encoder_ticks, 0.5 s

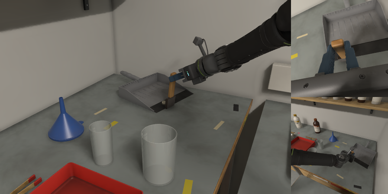R joints 6 48 71 82 31 -100, 812 38 129, 75 44 -49, 50 -86 0, 23. Camera -9 381 457, 88 -24 -42, -27 -96 -1
2111,2598,2860,2982,2401,912,23

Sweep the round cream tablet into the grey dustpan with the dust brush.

2104,2605,2842,2963,2393,936,0
